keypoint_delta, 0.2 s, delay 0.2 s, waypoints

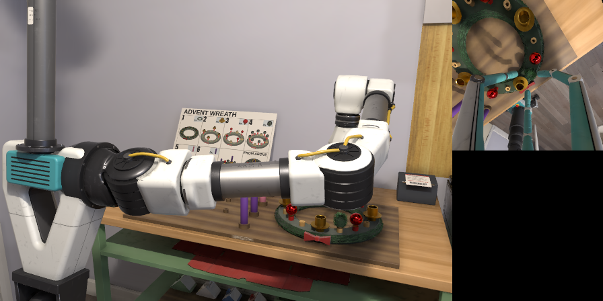R 299 400 983, -3 100 -1, -5 -2 -100, 50, tips 0 -32 200, 27 16 199, -27 16 199. Base. Camera 1371, 0 25 97, 100 1 0

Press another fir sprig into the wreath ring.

R468447529499498500512500509i500500500m500501500 B500500500
